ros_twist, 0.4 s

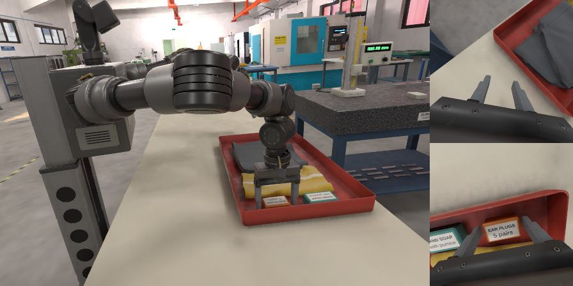R 517 -439 29, 0 0 -100, -99 15 0, 87. L 722 176 117, 29 -41 -87, -88 -47 -8, 46. Base. Camera 234 -990 444, 20 91 -35, 97 -24 -7

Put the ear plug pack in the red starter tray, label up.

right_twist: {linear: {x: -0.035, y: -0.001, z: 0.202}, angular: {x: 0.00, y: 0.00, z: 0.00}}
right_gripper: {position: 0.087}
left_twist: {linear: {x: -0.117, y: 0.089, z: 0.079}, angular: {x: 0.00, y: 0.00, z: 0.00}}
left_gripper: {position: 0.046}
cmd_vel: {linear: {x: 0.000, y: 0.000}, angular: {z: 0.000}}
